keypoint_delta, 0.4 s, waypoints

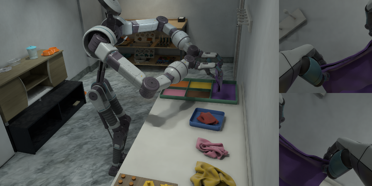R 535 815 1786, 52 84 -17, 80 -54 -26, 3, tips 24 52 151, 31 75 154, 6 74 153. L 604 817 2003, 52 84 -17, -80 55 25, 5, tips 23 -49 151, 29 -75 154, 6 -74 154. Base. Camera 1024, -3 45 89, 100 7 0

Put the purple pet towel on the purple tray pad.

R621533498493504501487510503t501523490i499481493m500492496 L622533499491504503484512505t501478490i501520492m501509496 B500500500
